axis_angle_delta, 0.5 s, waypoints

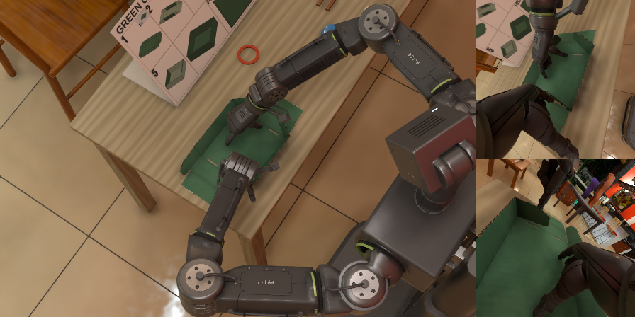R 547 -23 9, 1 1 -100, 43 90 1, 63, tips 12 -12 102, 13 90 103, 5 37 62, -8 34 55, -18 33 50. L 446 102 74, -29 17 -94, -81 47 34, 59, tips 13 11 103, 13 -86 105, 5 -37 63, -9 -34 56, -18 -33 50. Base. Camera 35 487 1709, 27 -25 -93, -81 -59 -8

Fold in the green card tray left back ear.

right position: -0.2 -0.1 -1.1; rotation: -0.43 0.81 -0.40 0.5; gripper: 4.8; thumb: 0.3 0.3 0.1; index: 0.1 -1.0 0.3; middle: 0.0 0.0 0.0; ring: 0.1 0.0 0.0; little: 0.1 0.0 0.0
left position: 10.4 3.2 0.9; rotation: -0.53 -0.85 0.07 0.1; gripper: 6.0; thumb: 0.0 0.0 0.0; index: 0.0 -0.4 -0.2; middle: 0.0 0.0 0.0; ring: 0.0 0.0 0.0; little: 0.0 0.0 0.0
base: 0.0 0.0 0.0
